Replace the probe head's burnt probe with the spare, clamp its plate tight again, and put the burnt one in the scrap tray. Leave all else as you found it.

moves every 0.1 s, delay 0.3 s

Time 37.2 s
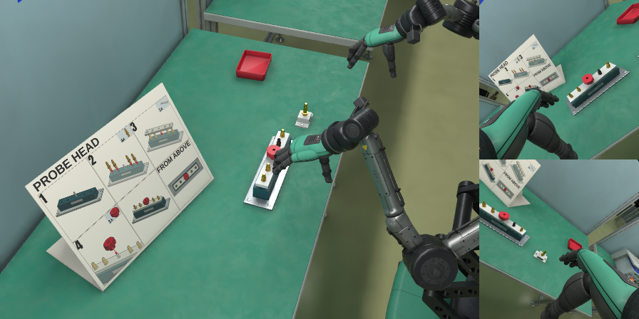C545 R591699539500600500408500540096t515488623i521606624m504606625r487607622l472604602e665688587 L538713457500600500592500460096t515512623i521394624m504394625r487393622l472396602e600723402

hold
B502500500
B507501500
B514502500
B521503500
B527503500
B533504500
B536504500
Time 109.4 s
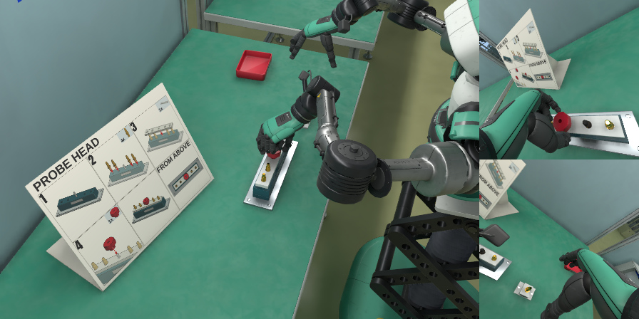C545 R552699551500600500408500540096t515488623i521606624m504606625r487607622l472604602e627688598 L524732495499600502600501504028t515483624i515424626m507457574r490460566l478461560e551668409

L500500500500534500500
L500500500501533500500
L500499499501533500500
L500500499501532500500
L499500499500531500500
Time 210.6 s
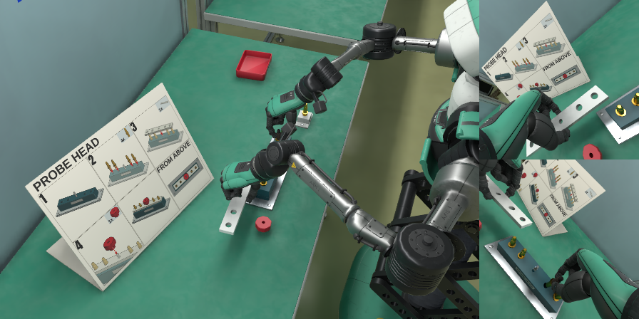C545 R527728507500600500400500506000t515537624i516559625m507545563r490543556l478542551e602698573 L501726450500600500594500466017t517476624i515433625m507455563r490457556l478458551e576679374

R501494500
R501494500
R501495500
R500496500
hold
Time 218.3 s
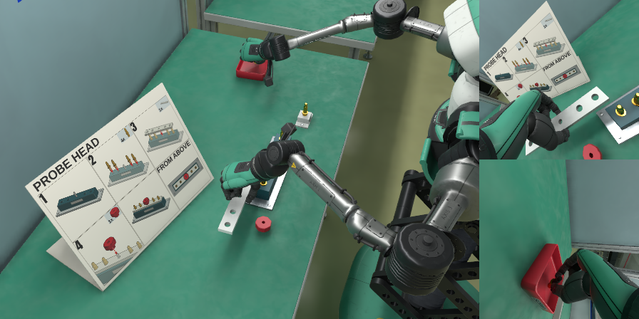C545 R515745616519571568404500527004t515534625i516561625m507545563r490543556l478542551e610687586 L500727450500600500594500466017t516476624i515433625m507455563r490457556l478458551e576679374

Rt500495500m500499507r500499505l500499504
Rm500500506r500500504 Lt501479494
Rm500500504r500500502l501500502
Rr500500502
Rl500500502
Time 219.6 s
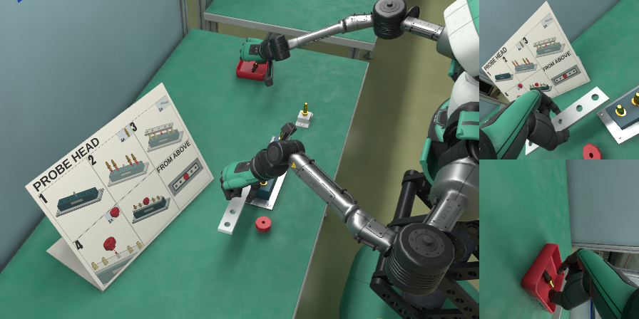C545 R514744616519571568404500527019t515523625i515570625m507543574r490540566l478539559e611687586 L501726450500600500594500466017t515476624i515433625m507455563r490457556l478458551e576679374

R503464495492498501500
R505463490491498502500
R510466481490498502500
R516473471490497502500
R522483463489497501500
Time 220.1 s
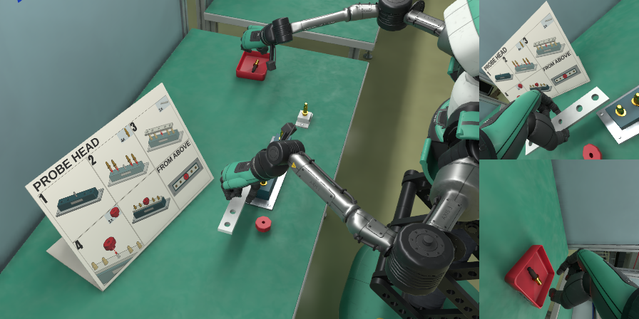C545 R515733614517577561403501525017t515524625i515569625m507543574r490540566l479540559e614681590 L501726450500600500594500466017t515476624i515433625m507455563r490457556l478458551e576679374

R525491458488497501500
R527496455487498501500
R528497454487498502500
R528498453487497501500 Lt500479494
R528499453487497501500
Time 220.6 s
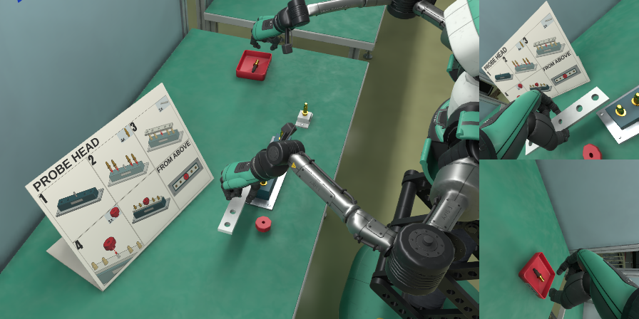C545 R523721599511588547402502519017t515524625i515569625m507543574r490540566l479540559e623676596 L501726450500600500594500466017t515476624i515433625m507455563r490457556l478458551e576679374

R527498454488497501500
R526498456488498501500
R525498457488497501500
R524500460488497501500
R522505463489498501500
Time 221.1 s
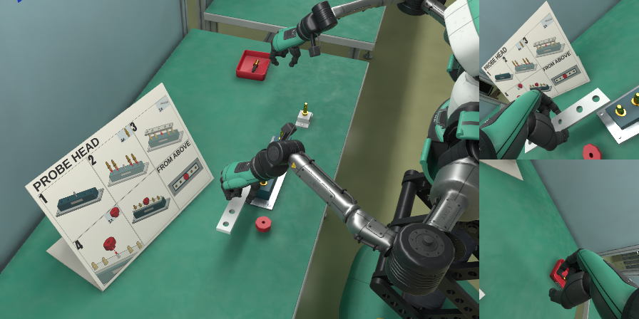C545 R536720575505596528401502514017t515524625i515569625m507543574r490540566l479540559e632677601 L501726450500600500594500466017t514476624i515433625m507455563r490457556l478458551e576679374

R519512468490498501500
R515520475491498501500
R511524483492498501500
R507523489493499501500
R505519492494499501500
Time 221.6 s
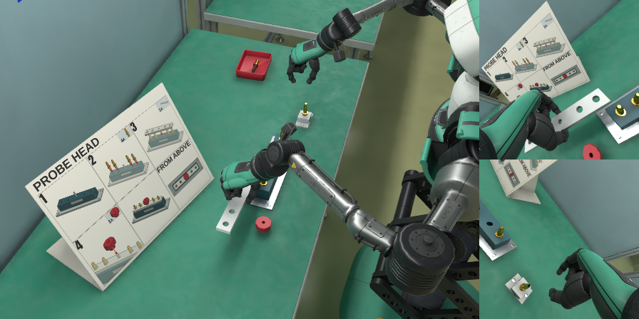C545 R547722555502599511400501509017t515524625i515569625m507543574r490540566l479540559e636679603 L501726450500600500594500466017t514476624i515433625m507455563r490457556l478458551e576679374

R503512496
hold
hold
hold
hold
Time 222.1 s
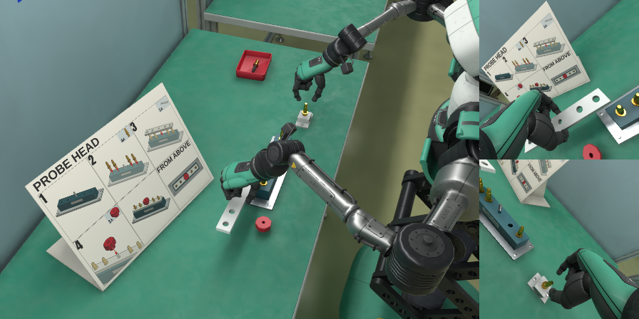C545 R551732549500600500400500507017t515524625i515569625m507543574r490540566l479540559e640684604 L501726450500600500594500466017t514476624i515433625m507455563r490457556l478458551e576679374

Lt503479494
hold
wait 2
R501502500t500502500i500498500
R501504500t501508498i501493498m500501499r500500499
R501507500t500503499i500497499m499501500r500501500
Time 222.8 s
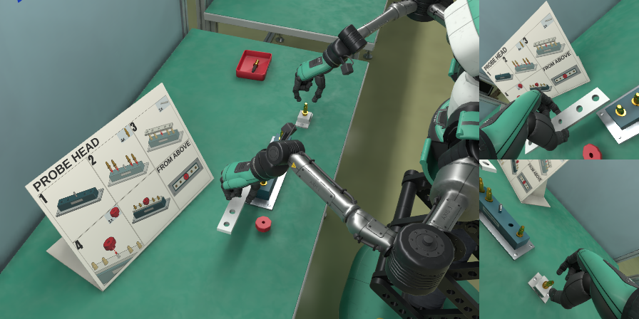C545 R551732549500600500400500507017t515524625i515569625m507543574r490540566l479540559e640684604 L501726450500600500594500466017t515476624i515433625m507455563r490457556l478458551e576679374

R500509500500499500500t501507498i501493498m500500499r500501499l500500499
R500511499t500499501i500501501m500500501r500500501l500499500
R501512499t500505499i500496499m500500499r500500499l500500499
R501511499t499496501i499504501m500500501r500500501l500500501
R501510500
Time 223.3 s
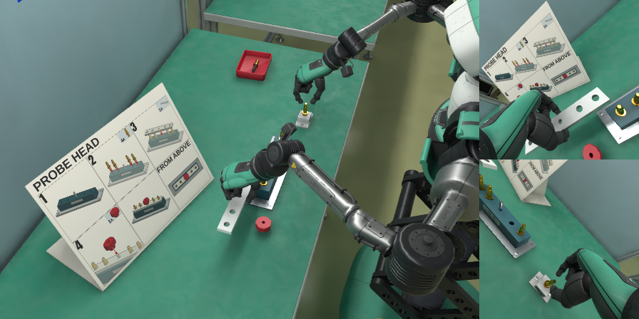C545 R551734549500600500400500506009t516530623i516564624m506544573r490541565l479540559e640685604 L501726450500600500594500466017t515476624i515433625m507455563r490457556l478458551e576679374

R501508500
R501506500
R500503500
Rt500499500
hold
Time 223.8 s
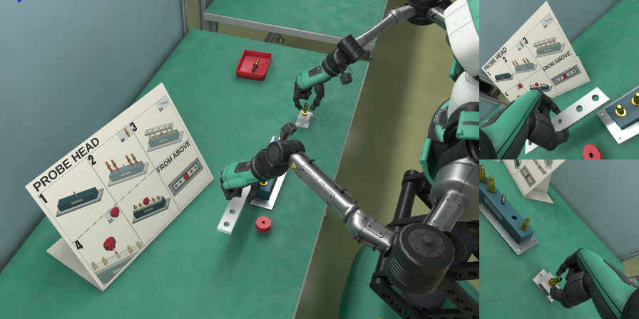C545 R551740549500600500400500506012t515528624i515566625m507543574r490540566l479539560e640687604 L501726450500600500594500466017t515476624i515433625m507455563r490457556l478458551e576679374

hold
Rt500504500i500496500
hold
Rt500504500i500496500
Rt500504500i500496500
Ri500496500
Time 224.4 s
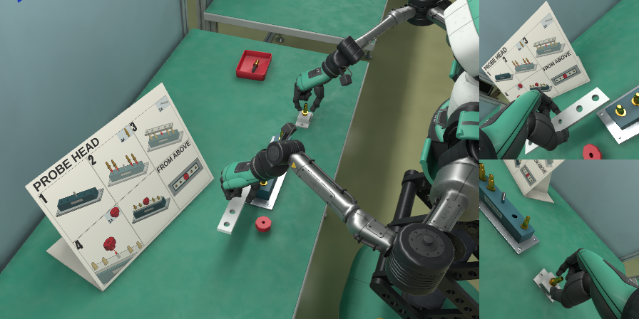C545 R551741549500600500400500506009t515530624i515564625m507543574r490540566l479539560e640688604 L501726450500600500594500466017t515476624i515433625m507455563r490457556l478458551e576679374

Rt500504500i500496500
Rt500504500i500496500
Rt500504500i501495500
Rt501503499i501496499r500500499
Rt501509497i502490496m500500498r500500497l500500498
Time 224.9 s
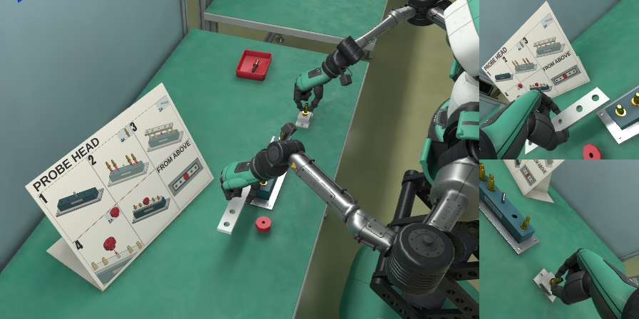C545 R551741549500600500400500506002t515534624i516559625m507543574r490540566l479539560e640688604 L501726450500600500594500466017t515476624i515433625m507455563r490457556l478458551e576679374

Rt502516494i503485493m500500497
Ri502485494m500500497r500500497l501500497
Rt501517494i502484494m500500497r500500497
Rt501516494m500500497r500500497l501501498
Rm500500497r500500497l500500498
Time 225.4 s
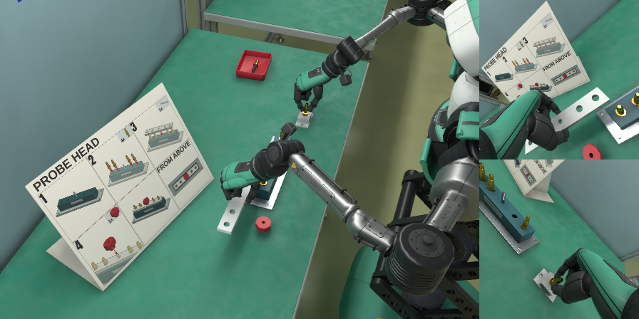C545 R551741549500600500400500506000t515536624i517557625m507544571r490540563l479539557e640688604 L500727450500600500594500466017t515476624i515433625m507455563r490457556l478458551e576679374

Rm500500497r500500497l500500498
hold
Rm500500497r500501497l500501498
R500498500
R500496500t503515495m500500497l500501498
R500494500m500501498r499501499
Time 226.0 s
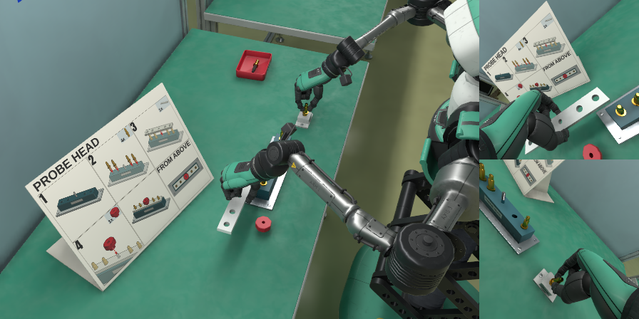C545 R551741549500600500400500506000t515536624i516558625m507544567r491540559l479540554e640688604 L500726450500600500594500466017t515476624i515433625m507455563r490457556l478458551e576679374

R501494500
R501493500
R500493500r500502499l500501499
R500493500
R500493500
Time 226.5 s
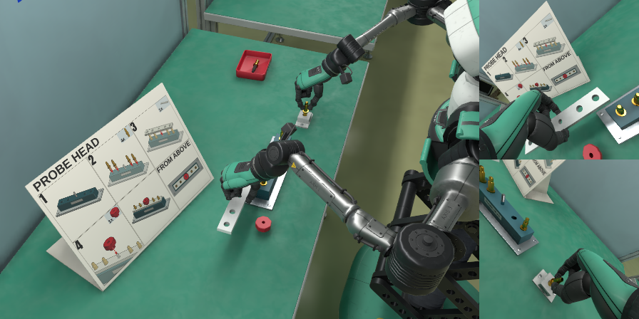C545 R551739549500600500400500506000t515536624i516557625m507545563r490542556l478541552e640687604 L501726450500600500594500466017t515476624i515433625m507455563r490457556l478458551e576679374

R501493500
R500493501e500494500
R500494501
R500494500
R501495500
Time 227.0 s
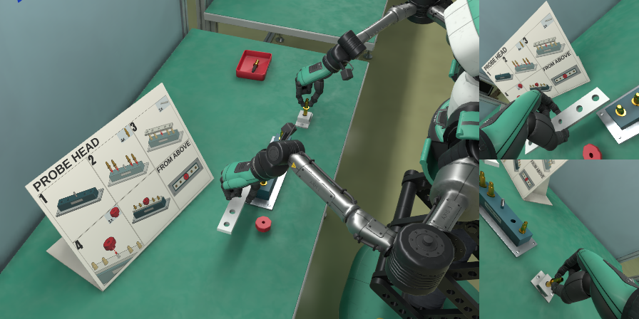C545 R551736549500600500400500506000t515536624i516557625m507545563r490543556l478542551e640686604 L501726450500600500594500466017t515476624i515433625m507455563r490457556l478458551e576679374

R500495500
hold
hold
hold
R500492499
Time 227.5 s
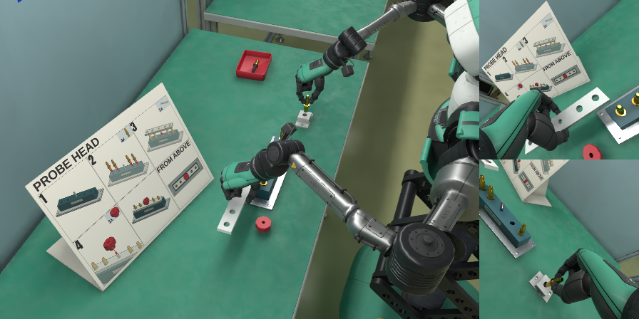C545 R551733549500600500400500506000t515536624i516557625m507545563r490543556l478542551e640684604 L501727450500600500594500466017t515476624i515433625m507455563r490457556l478458551e576678374

R499485497
R499476496
R499473495500500499500
R496468491
R493470485
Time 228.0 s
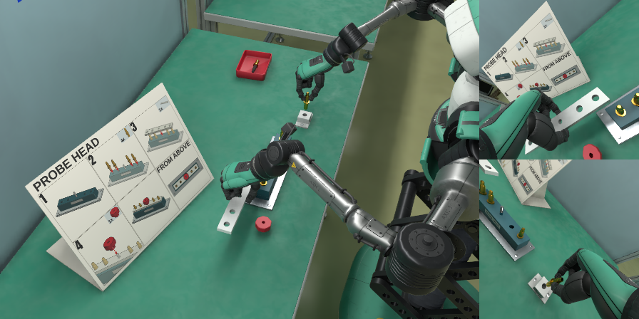C545 R551729548500600500400500506000t515536624i516557625m507545563r490543556l478542551e639683604 L501726450500600500594500466017t515476624i515433625m507455563r490457556l478458551e576678374

R487478475
R482489467
R479497461
R478500459500500499500e462492475
R478500458e463492472
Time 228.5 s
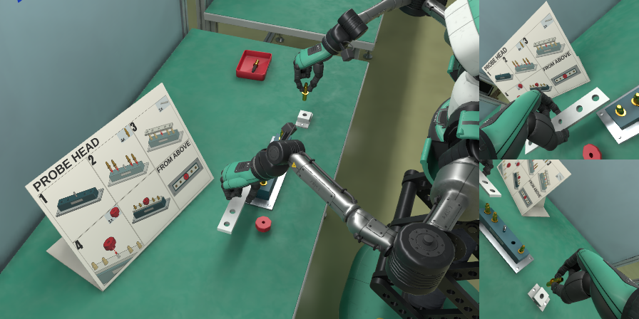C545 R546716539501600500400501506000t515536624i516557625m507545563r490543556l478542551e628678599 L501726450500600500594500466017t515476624i515433625m507455563r490457556l478458551e576678374

R478499459
R479499460
R479500462
R481505466499500500500
R484513471
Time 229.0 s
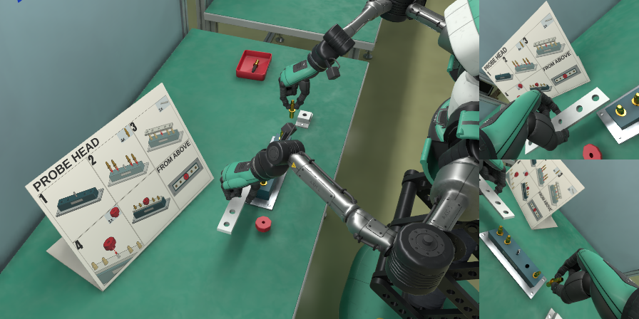C545 R536717520502600500400502506000t515536624i516557625m507545563r490543556l478542551e613675588 L501727450500600500594500466017t515476624i515433625m507455563r490457556l478458551e576678374

R490521482
R496526491
R499525498
R501520500
R501511501
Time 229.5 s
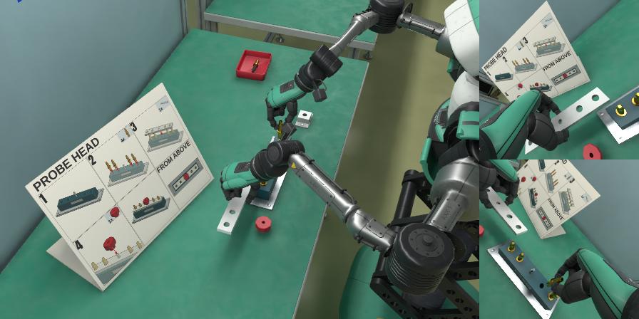C545 R528722506503600499400503506000t515536624i516557625m507545563r490543556l478542551e602676575 L500727450500600500594500466017t515476624i515433625m507455563r490457556l478458551e576678374

hold
hold
hold
hold
R500500500
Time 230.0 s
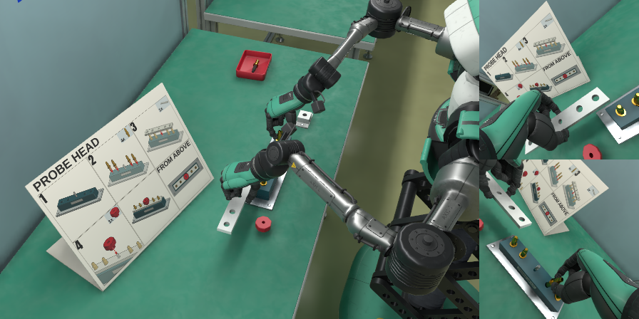C545 R528729506502600499400503506000t515536624i516557625m507545563r490543556l478542551e602680575 L500726450500600500594500466017t515476624i515433625m507455563r490457556l478458551e576678374

hold
R500501500
R500502501
R500503501
R500503501
R500503500
R501503500
R501503500
R500503500
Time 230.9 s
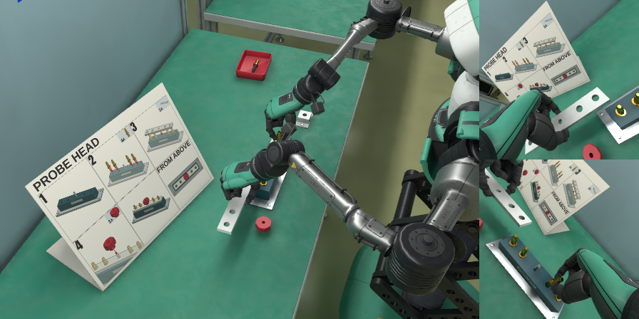C545 R527731506503600499400503506000t515536624i516557625m507545563r490543556l478542551e602681575 L500726450500600500594500466017t515476624i515433625m507455563r490457556l478458551e576678374

R500504500
R500504500
R501504500
R500504500
R500505500
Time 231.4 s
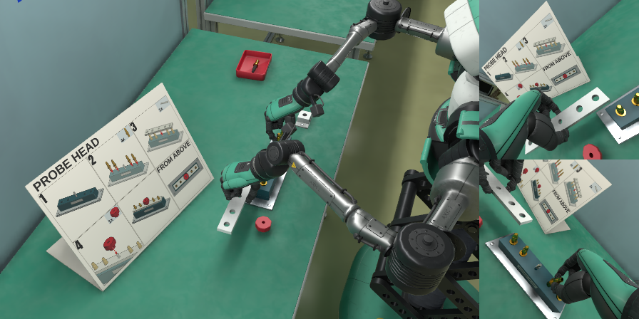C545 R527733506503600499400503506000t515536624i516557625m507545563r490543556l478542551e602682575 L501726450500600500594500466017t515476624i515433625m507455563r490457556l478458551e576678374

R500505500
R501504500
R501503500
R501503500
R500503500
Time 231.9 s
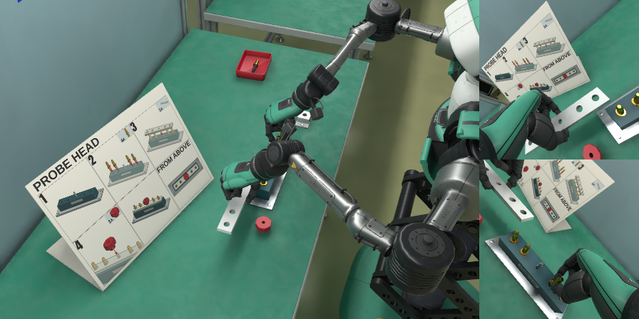C545 R527736506503600499400503506000t515536624i516557625m507545563r490543556l478542551e602683575 L501726450500600500594500466017t515476624i515433625m507455563r490457556l478458551e576678374

R500503500
R500502500
R501502500
R501503500
R500499500
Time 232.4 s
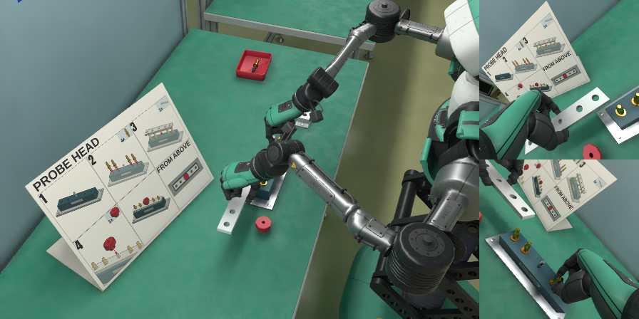C545 R527737506503600499400503506000t515536624i516557625m507545563r490543556l478542551e602683575 L501726450500600500594500466017t515476624i515433625m507455563r490457556l478458551e576678374

hold
hold
hold
hold
hold
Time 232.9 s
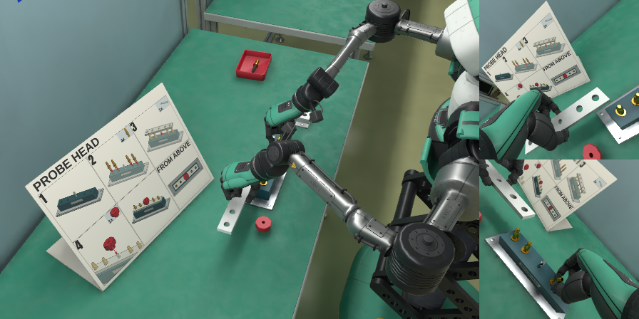C545 R527737506503600499400503506000t515536624i516557625m507545563r490543556l478542551e602683575 L500727450500600500594500466017t515476624i515433625m507455563r490457556l478458551e576678374

R500500500t501513495i502487495
Rt500505499i501495499
Rt500499500i500501500
Rt500499500i500501500
Rt501499500i500502500
Rt500498500i499502500
Rt500495500i499505500m500500501r500499501l500500501
Rt500490500i499510500m500498504r500498504l500498504
Rm500497505r500499503l500499503
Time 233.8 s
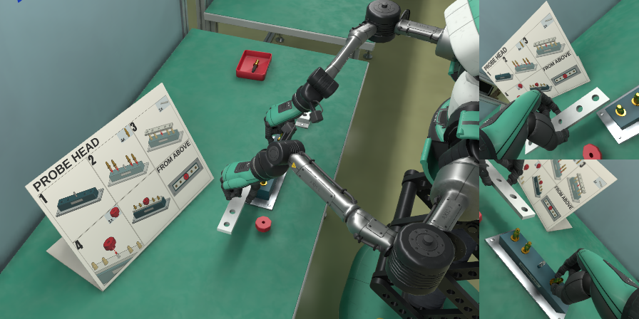C545 R527737506503600499400503506004t515533624i516559625m507545563r490543556l478542551e602683575 L501726450500600500594500466017t515476624i515433625m507455563r490457556l478458551e576678374

Rt500495500m499499506r500498506l500499504
Ri500502500r500499504l500500503
Rr500500504l500500503
Rm500500502r500500502l501500502
Rm500500502r500500502
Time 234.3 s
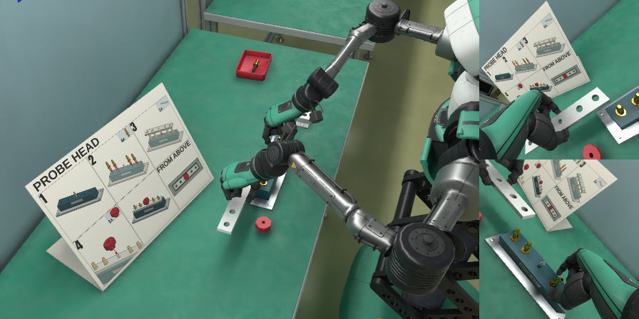C545 R527737506503600499400503506017t515524624i515570626m506542569r490541561l478540555e602684575 L501726450500600500594500466017t515476624i515433625m507455563r490457556l478458551e576678374

Rm500500502r500500502l501499502
Rm500500502r500500502
Rm500501502
hold
R501497500
R501491500
R501484500
R500479500
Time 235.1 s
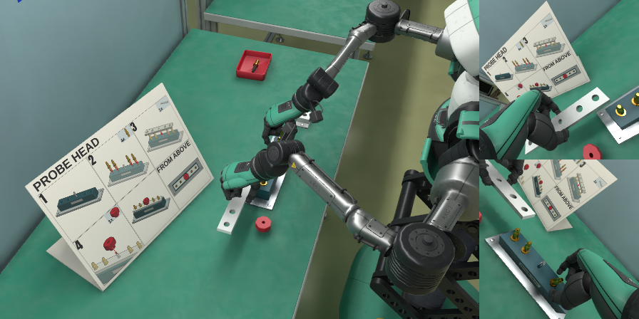C545 R527737506503600499400503506018t515523624i515571626m506543573r490541566l479539559e602683575 L501726450500600500594500466017t515476624i515433625m507455563r490457556l478458551e576678374

R500478500
R500480500
R501485500
hold
R500497500
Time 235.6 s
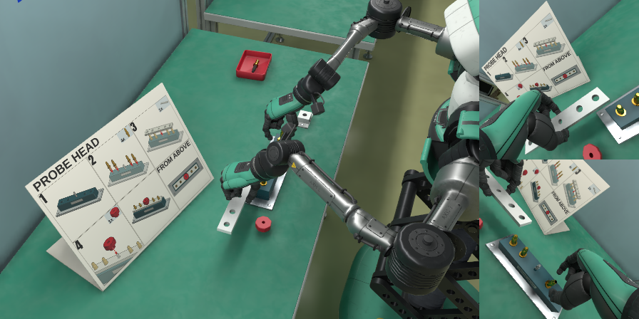C545 R527730506502600499400502506019t515523624i515571626m506543574r490541566l479539559e602680575 L501726450500600500594500466017t515476624i515433625m507455563r490457556l478458551e576678374

hold
hold
R502493502 L503499505
R503487505 L506499510
R506483511 L509499516
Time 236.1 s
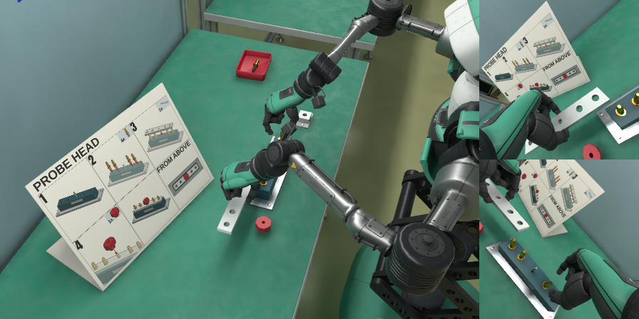C545 R528726506503600499400503506019t515523624i515571626m506543574r490541566l479539559e602678575 L501727450500600500594500466017t515476624i515433625m507455563r490457556l478458551e576678374

R509485516 L510499519
R513490522 L511499522
R516495526500500501500 L512499524
R519499531 L514500526
R521499533 L515500528
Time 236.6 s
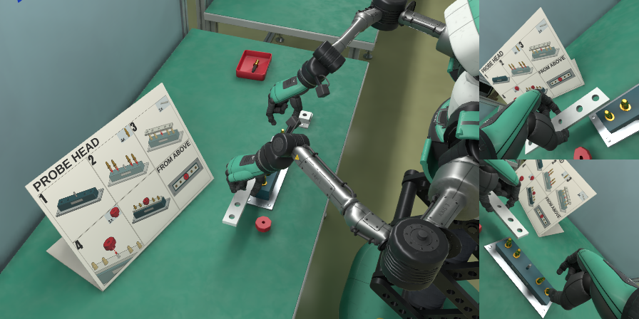C545 R530720511502600499400502506019t515523624i515571626m506543574r490541566l479539559e604676578 L504726456500600500594500466017t515476624i515433625m507455563r490457556l478458551e574677375

R522499534 L515499530
R523499535 L516499530e485489517
R523500535501500500500 L516499531e485489519
R523499535 L516500531e484488521
R523500534 L515501530e484491522
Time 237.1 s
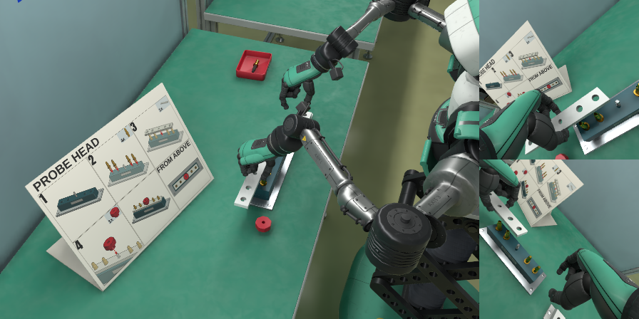C545 R541719528501600499400501506019t515523624i515571626m506543574r490541566l479539559e620677594 L512726471500600500594500466017t515476624i515433625m507455563r490457556l478458551e566673383

R521497534500500500500 L514499529e486490521
R521498532 L514500527
R520498529500500500500 L513499525
R517498526 L511499523
R515500524 L510500520
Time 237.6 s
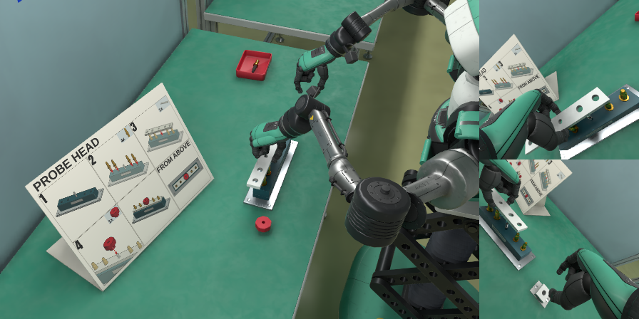C545 R552719546500600500400500506019t515523624i515571626m506543574r490541566l479539559e638678604 L519727486500600500594500466017t515476624i515433625m507455563r490457556l478458551e559668394

R513500520500500500500 L507504514
R510500515 L504507508
R506499508 L502506503
hold
R500499500
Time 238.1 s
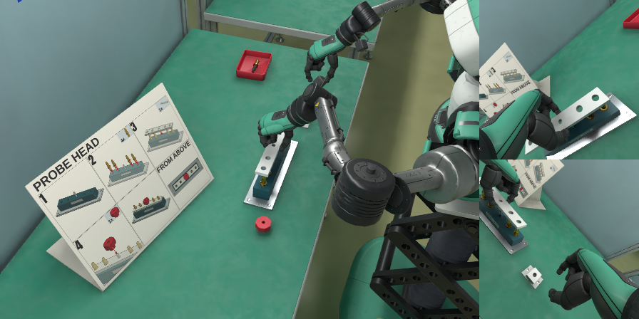C545 R559718556500600500400500506019t515523624i515571626m506543574r490541566l479539559e650679607 L523728494500600500594500466017t515476624i515433625m507455563r490457556l478458551e555667401

hold
hold
hold
hold
hold
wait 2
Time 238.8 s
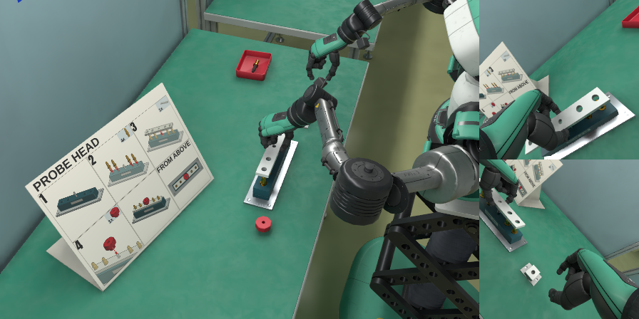C545 R560718557500600500400500506019t515523624i515571626m506543574r490541566l479539559e653680607 L523729495500600500594500466017t515476624i515433625m507455563r490457556l478458551e554667402

hold
L500500500
L500501500
L500502500
L500503500
L500503500
L500503499
L501503499
L501504500
L501504500
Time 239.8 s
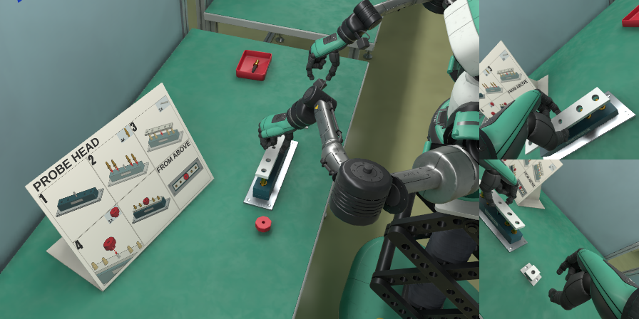C545 R560718557500600500400500506019t515523624i515571626m506543574r490541566l479539559e653680607 L523730495500600500594500466017t515476624i515433625m507455563r490457556l478458551e554668402

L500504500
L500504499
L500504500
L500504500
L500504500
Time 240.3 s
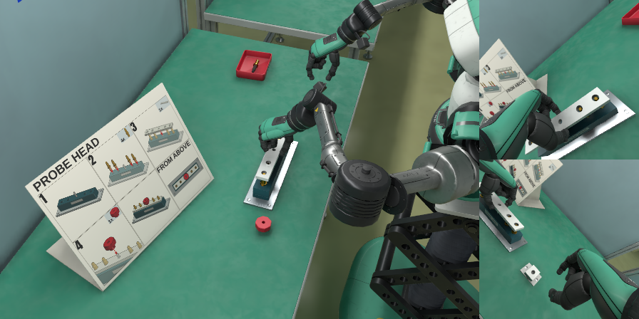C545 R560718557500600500400500506019t515523624i515571626m506543574r490541566l479539559e653680607 L523733495500600500594500466017t515476624i515433625m507455563r490457556l478458551e554669402

L500504500e500497500
L500505500
L500504500
L501505500
L500504500
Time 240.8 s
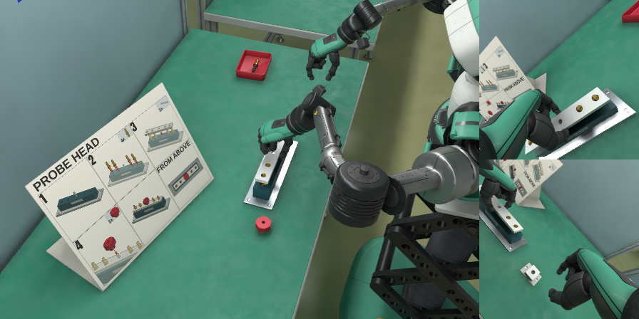C545 R560718557500600500400500506019t515523624i515571626m506543574r490541566l479539559e653679607 L523735495500600500594500466017t515476624i515433625m507455563r490457556l478458551e554668403

L500504500
L500504500
L501503500
L501503499
L501503499
